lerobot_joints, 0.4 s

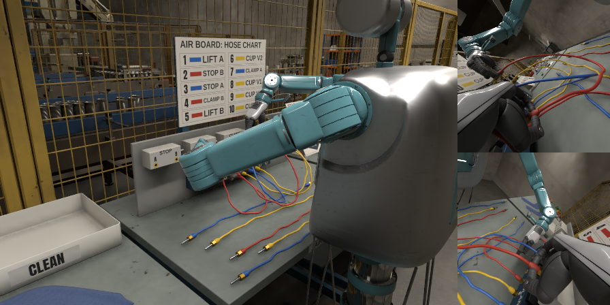R joints 91 31 -86 75 115 -66 -52, 529 -94 219, 2 0 -100, 0 100 0, 1, tips 18 35 106, 19 58 107, 6 45 62. L joints 63 30 -76 76 119 -41 -77, 511 15 94, 15 -40 -90, 1 91 -41, 1, tips 18 -35 106, 19 -58 107, 6 -45 63. Torso joints 379. Base. Camera -262 826 541, 68 -67 -30, -70 -71 0
{"right_j1.pos": 91.4, "right_j2.pos": 31.2, "right_j3.pos": -85.9, "right_j4.pos": 75.2, "right_j5.pos": 114.5, "right_j6.pos": -66.2, "right_j7.pos": -52.1, "right_grip.pos": 1, "right_thumb_x.pos": 18.0, "right_thumb_y.pos": 35.3, "right_thumb_z.pos": 105.6, "right_index_x.pos": 19.0, "right_index_y.pos": 58.0, "right_index_z.pos": 107.3, "right_middle_x.pos": 6.2, "right_middle_y.pos": 45.0, "right_middle_z.pos": 62.4, "left_j1.pos": 63.2, "left_j2.pos": 29.6, "left_j3.pos": -75.8, "left_j4.pos": 76.4, "left_j5.pos": 119.4, "left_j6.pos": -40.6, "left_j7.pos": -76.6, "left_grip.pos": 1, "left_thumb_x.pos": 17.6, "left_thumb_y.pos": -35.5, "left_thumb_z.pos": 105.6, "left_index_x.pos": 19.3, "left_index_y.pos": -58.1, "left_index_z.pos": 107.4, "left_middle_x.pos": 6.4, "left_middle_y.pos": -45.1, "left_middle_z.pos": 63.1, "t1.pos": 378.5, "forward.pos": 0.0, "left.pos": 0.0, "turn_left.pos": 0.0}

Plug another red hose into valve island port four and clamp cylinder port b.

{"right_j1.pos": 87.7, "right_j2.pos": 30.0, "right_j3.pos": -86.8, "right_j4.pos": 72.5, "right_j5.pos": 113.5, "right_j6.pos": -63.7, "right_j7.pos": -55.4, "right_grip.pos": 1, "right_thumb_x.pos": 20.7, "right_thumb_y.pos": 53.2, "right_thumb_z.pos": 95.6, "right_index_x.pos": 21.9, "right_index_y.pos": 41.0, "right_index_z.pos": 96.3, "right_middle_x.pos": 6.2, "right_middle_y.pos": 45.0, "right_middle_z.pos": 62.8, "left_j1.pos": 59.9, "left_j2.pos": 18.2, "left_j3.pos": -72.8, "left_j4.pos": 57.3, "left_j5.pos": 121.9, "left_j6.pos": -44.3, "left_j7.pos": -88.5, "left_grip.pos": 0, "left_thumb_x.pos": 20.1, "left_thumb_y.pos": -53.3, "left_thumb_z.pos": 94.8, "left_index_x.pos": 21.8, "left_index_y.pos": -41.0, "left_index_z.pos": 96.8, "left_middle_x.pos": 6.4, "left_middle_y.pos": -45.1, "left_middle_z.pos": 64.0, "t1.pos": 378.3, "forward.pos": 0.0, "left.pos": 0.0, "turn_left.pos": 0.0}
